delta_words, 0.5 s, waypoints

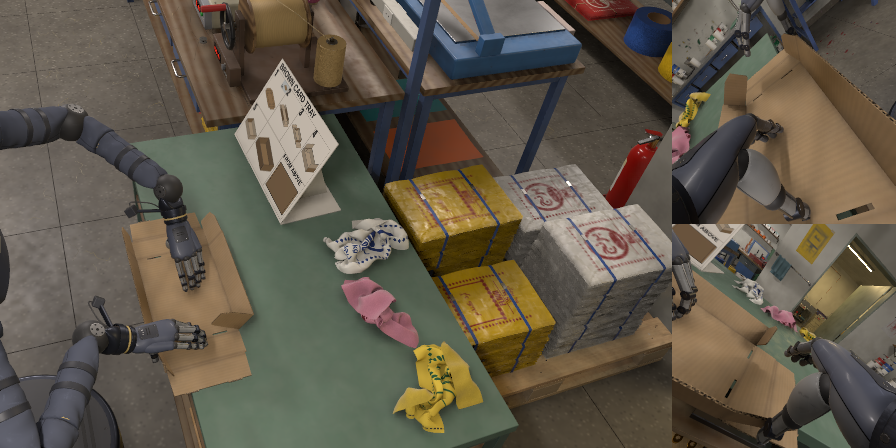R -213 1362 894, 39 91 16, 84 -42 34, 96, tips 15 -13 123, 21 106 124, 4 106 125, -12 107 122, -28 105 102. L -252 1415 1161, 3 100 -2, -44 3 90, 96, tips 15 12 122, 21 -106 124, 4 -106 125, -13 -107 122, -28 -104 102. Base. Camera 2270, 8 72 69, 99 -11 0

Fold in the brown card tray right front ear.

R right 30 up 10 away 50 tipleft 1t500501501i500500500m500500500r500499500l500500500 L left 5 down 18 away 1 tipleft 1 close 7t502496500i500500500m502507502l500500500 B500500500
